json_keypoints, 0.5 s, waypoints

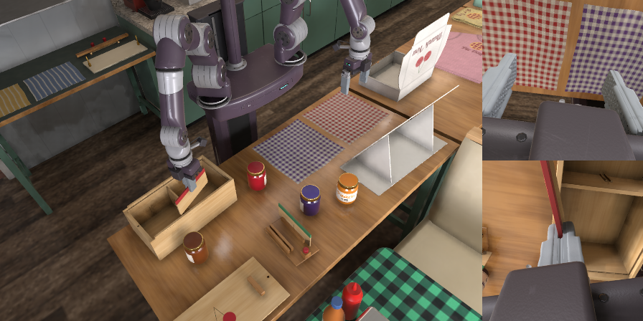R 274 -447 213, 1 1 -100, -92 -38 -2, 3. L 328 263 282, 0 0 -100, 0 -100 0, 94. Base. Camera 1033 -702 1092, -60 36 -71, 60 79 -10
{"right": {"points": [272.8, -448.1, 333.0, 285.1, -443.0, 213.2, 263.8, -451.8, 212.8]}, "left": {"points": [328.6, 263.0, 402.3, 328.3, 206.0, 282.3, 328.3, 320.0, 282.4]}, "base": [0.0, 0.0, 0.000]}

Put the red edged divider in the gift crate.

{"right": {"points": [199.2, -501.0, 332.1, 210.1, -499.6, 212.2, 190.2, -501.5, 212.0]}, "left": {"points": [328.0, 262.4, 402.6, 327.8, 205.6, 282.5, 327.8, 319.6, 282.7]}}
